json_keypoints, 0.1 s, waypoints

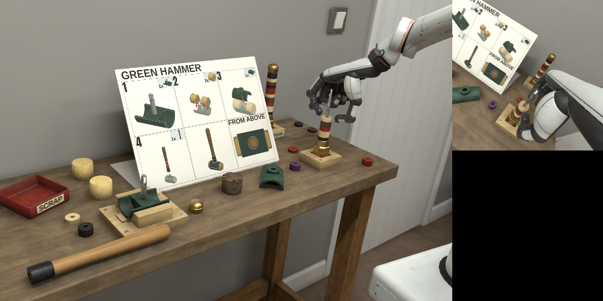R 591 8 129, -1 17 -98, 95 31 4, 25, tips 24 34 155, 24 98 157, 9 62 105, -14 57 94, -30 55 84. Base. Camera -366 848 561, 80 -44 -41, -45 -89 7
{"arm": {"points": [591.9, -13.2, 247.0, 569.4, 0.8, 127.9, 611.8, 14.5, 129.8], "thumb": [23.6, 34.4, 155.1], "index": [23.8, 98.4, 156.8], "middle": [9.2, 62.2, 105.0], "ring": [-13.7, 57.1, 93.7], "little": [-30.1, 55.2, 84.2]}, "base": [0.0, 0.0, 0.000]}

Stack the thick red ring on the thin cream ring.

{"arm": {"points": [597.0, -30.9, 246.1, 573.8, -16.8, 127.0, 617.2, -2.9, 128.9], "thumb": [23.6, 34.5, 155.1], "index": [23.8, 98.5, 156.8], "middle": [9.2, 61.8, 104.5], "ring": [-13.7, 57.5, 92.8], "little": [-30.2, 55.8, 83.7]}, "base": [-0.1, -0.3, 0.000]}
